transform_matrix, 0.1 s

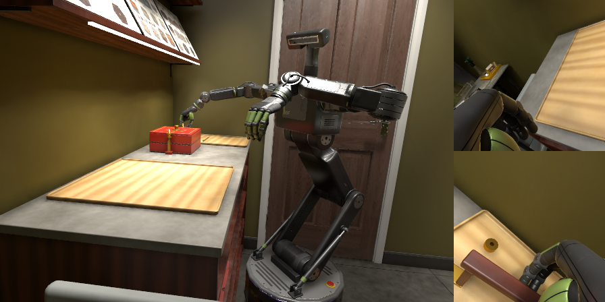R 377 -701 940, 5 -2 -100, 87 -49 6, 17, tips 15 29 124, 23 61 125, 6 61 125, -10 41 57, -21 41 52. L 502 293 1048, 20 5 -98, -95 -23 -21, 24, tips 15 -27 124, 21 -66 125, 4 -67 126, -12 -66 122, -27 -69 109. Base. Camera 1006 1049 1196, -46 -86 -22, -89 46 4
right matrix: 0.494 0.868 0.052 0.377 0.869 -0.494 -0.025 -0.701 0.004 0.058 -0.998 0.940; gripper: 0.017; thumb: 0.015 0.029 0.124; index: 0.023 0.061 0.125; middle: 0.006 0.061 0.125; ring: -0.010 0.041 0.057; little: -0.021 0.041 0.052
left matrix: 0.231 -0.952 0.203 0.502 -0.973 -0.225 0.050 0.293 -0.002 -0.210 -0.978 1.048; gripper: 0.024; thumb: 0.015 -0.027 0.124; index: 0.021 -0.066 0.125; middle: 0.004 -0.067 0.126; ring: -0.012 -0.066 0.122; little: -0.027 -0.069 0.109
base: 0.000 0.000 0.000

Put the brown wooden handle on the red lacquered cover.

right matrix: 0.495 0.867 0.053 0.377 0.869 -0.494 -0.025 -0.701 0.005 0.059 -0.998 0.945; gripper: 0.002; thumb: 0.017 0.048 0.118; index: 0.022 0.053 0.122; middle: 0.006 0.052 0.121; ring: -0.010 0.042 0.057
left matrix: 0.231 -0.952 0.203 0.503 -0.973 -0.225 0.048 0.293 0.000 -0.209 -0.978 1.048; gripper: 0.025; middle: 0.004 -0.066 0.126; ring: -0.012 -0.067 0.122
